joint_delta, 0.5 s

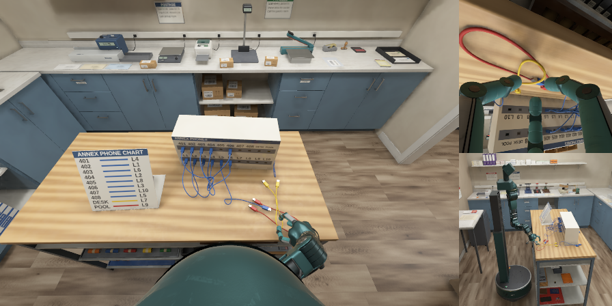R joints 59 -6 113 14 -72 -132, 358 -221 59, 60 30 -74, -5 94 33, 33, tips 0 -31 152, 20 12 152, -17 10 152. Torso joints 816. Base. Head 0 50. Camera 107 0 807, 64 0 -77, 0 -100 0

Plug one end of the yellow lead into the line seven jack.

R405533539378437751501t500500500i500500500m500500500 B500500500
